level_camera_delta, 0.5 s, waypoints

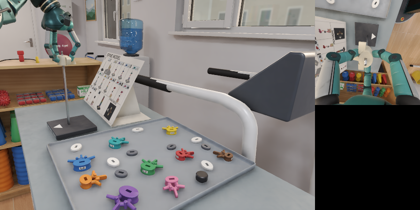R -337 92 777, 1 100 1, -98 1 -22, 37, tips 0 -30 151, 18 10 152, -26 15 152. Base. Camera 1231, 1 31 95, 100 -4 0

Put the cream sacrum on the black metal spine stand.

R501514500500500500485t500512495i489488494m512489495 B500500500
